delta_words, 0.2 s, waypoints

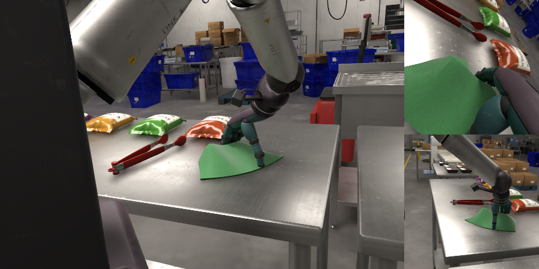R 78 281 777, -3 100 3, -58 -4 81, 96, tips 15 -17 120, 21 109 122, 4 110 123, -12 111 120, -28 108 100. Camera 297, -2 27 96, 100 7 0

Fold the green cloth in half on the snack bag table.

R down 3 near 1 tipaway 1 tipleft 1t500509504i500494503m500492502r500492502l500491505
